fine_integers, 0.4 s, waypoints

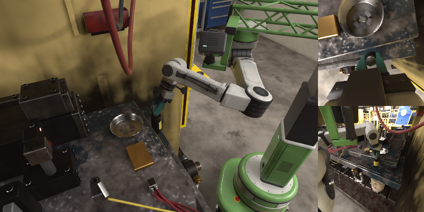R 634 362 210, 32 32 -89, 71 -71 0, 29. Camera 348 1029 859, 28 -70 -65, -93 -36 -1
63353,36207,20960,-26774,-11089,-6390,2880

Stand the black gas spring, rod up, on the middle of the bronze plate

54088,44330,31417,-26742,-11059,-6421,0
